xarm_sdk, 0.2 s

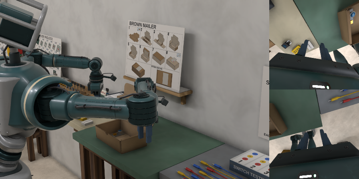R 399 -271 141, 0 0 -100, -6 -100 0, 40. L 521 242 112, 0 -1 -100, -67 -74 0, 41. Base. Camera -481 -1338 768, 59 75 -30, 78 -62 -2
right.set_servo_cartesian([398.8, -271.0, 141.2, -179.8, -0.1, -3.2])
right.set_gripper_position(308)
left.set_servo_cartesian([521.2, 242.0, 111.5, 179.7, -0.5, -42.3])
left.set_gripper_position(316)
base.move(0.0, 0.0, 0.0)

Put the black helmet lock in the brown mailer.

right.set_servo_cartesian([398.9, -270.7, 141.0, -179.8, -0.1, -3.2])
left.set_servo_cartesian([529.3, 290.4, 110.0, 180.0, -0.3, -54.1])
left.set_gripper_position(346)
base.move(-0.1, 0.0, 0.0)
